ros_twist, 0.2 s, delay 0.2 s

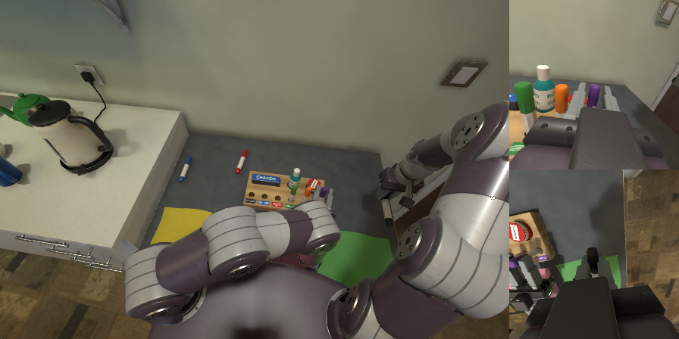R 434 -337 967, 7 0 -100, 1 -100 0, 17. L 443 -158 923, 98 -17 5, -17 -99 0, 32. Base. Head 10 55. Camera 14 9 1614, 57 10 -82, 17 -99 0

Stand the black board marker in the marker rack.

right_twist: {linear: {x: 0.000, y: 0.000, z: 0.000}, angular: {x: 0.00, y: 0.00, z: 0.00}}
right_gripper: {position: 0.000}
left_twist: {linear: {x: -0.002, y: 0.004, z: 0.015}, angular: {x: 0.00, y: 0.00, z: 0.00}}
left_gripper: {position: 0.031}
cmd_vel: {linear: {x: 0.000, y: 0.000}, angular: {z: 0.00}}
head: {pan: 0.00, tilt: 0.00}
